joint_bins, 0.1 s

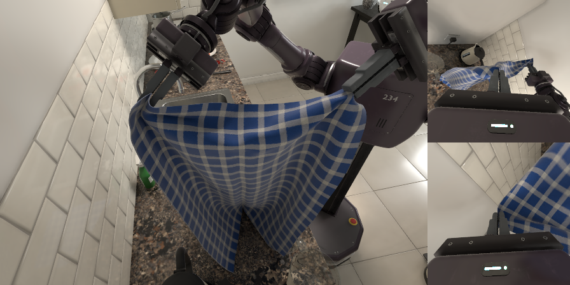R joints 146 34 -111 61 -63 0 76, 703 -307 1513, 92 -8 -39, -21 73 -65, 3. L joints 147 20 -85 81 -72 9 17, 527 -43 1516, 78 -41 -47, 11 -65 75, 2. Torso joints 755. Camera 884 -23 1733, -53 -45 -72, -58 81 -9

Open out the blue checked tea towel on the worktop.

127 127 132 124 135 123 130 12 132 124 128 117 126 128 126 2 128
